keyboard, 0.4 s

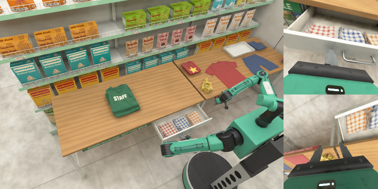R 803 1395 1049, 6 95 29, -96 14 -26, 59. L 449 1620 802, -37 53 77, 90 0 43, 0. Base. Camera 2359, 3 77 63, 100 -4 0

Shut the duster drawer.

L> a6 r1 w15
